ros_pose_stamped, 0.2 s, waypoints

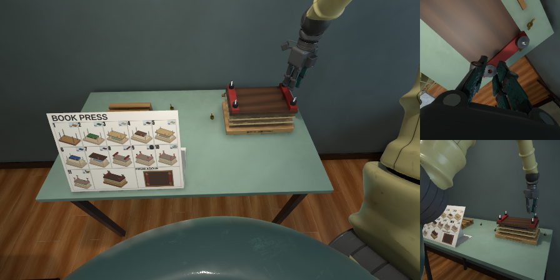R 701 -506 230, 1 0 -100, 32 -95 0, 22. Head -14 52. Camera 123 -19 722, 60 -15 -78, -25 -97 0
pose: {position: {x: 0.7012, y: -0.5063, z: 0.2297}, orientation: {x: 0.987, y: 0.162, z: 0.004, w: 0.002}}
gripper: {position: 0.0223}
head: {pan: -0.251, tilt: 0.902}

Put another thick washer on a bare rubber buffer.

pose: {position: {x: 0.6700, y: -0.5164, z: 0.2282}, orientation: {x: 0.991, y: 0.132, z: -0.001, w: 0.000}}
gripper: {position: 0.0000}
